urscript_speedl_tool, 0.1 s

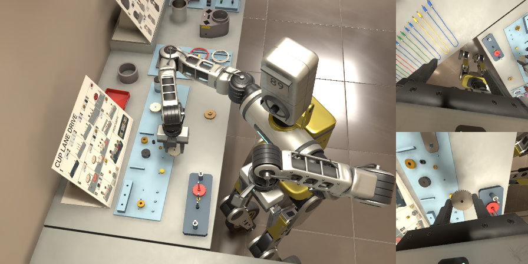R -101 1349 899, -1 100 1, 100 1 -8, 47. L 142 1008 501, 0 100 0, -52 0 85, 110. Base. Camera 1482, -1 81 59, 100 1 0

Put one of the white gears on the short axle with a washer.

speedl(in_tool([-0.190, 0.131, -0.001, 0.00, 0.00, 0.00]), a=5) # right
rq_move(170) # right
speedl(in_tool([0.000, 0.000, 0.000, 0.00, 0.00, 0.00]), a=5) # left
rq_move(0) # left
set_base([0.000, 0.000, 0.00])
